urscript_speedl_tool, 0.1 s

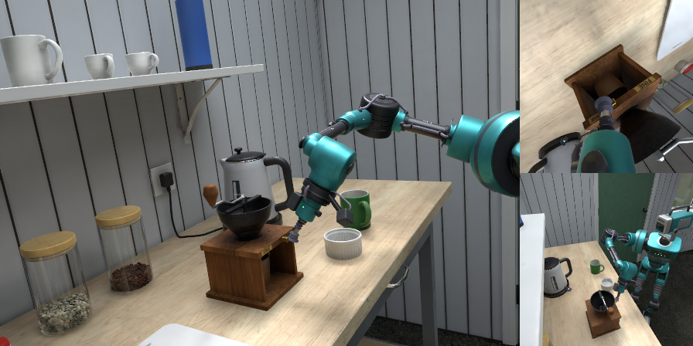R 21 330 837, -57 82 -2, -56 -40 -73, 40. Camera 439, -3 22 98, 99 13 0

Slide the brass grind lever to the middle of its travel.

speedl(in_tool([-0.001, 0.022, 0.011, 0.00, 0.00, 0.00]), a=5)
rq_move(0)
